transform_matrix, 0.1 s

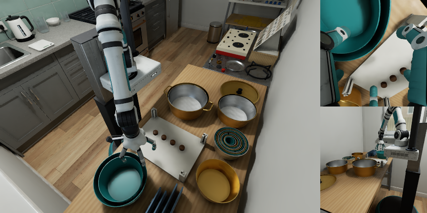R 391 -270 155, 0 1 -100, 16 99 1, 130, tips 0 -73 147, 69 -23 147, 42 59 147, -43 59 147, -69 -22 147. Base. Camera 706 -472 835, -43 52 -74, 79 61 -3
matrix: -0.987 0.163 0.000 0.391 0.163 0.986 0.014 -0.270 0.003 0.014 -1.000 0.155; gripper: 0.130; thumb: 0.000 -0.073 0.147; index: 0.069 -0.023 0.147; middle: 0.042 0.059 0.147; ring: -0.043 0.059 0.147; little: -0.069 -0.022 0.147
base: 0.000 0.000 0.000

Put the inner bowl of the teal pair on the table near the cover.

matrix: -0.987 0.163 -0.002 0.388 0.163 0.987 0.005 -0.326 0.003 0.004 -1.000 0.154; index: 0.070 -0.023 0.147; middle: 0.043 0.060 0.147; little: -0.070 -0.022 0.147
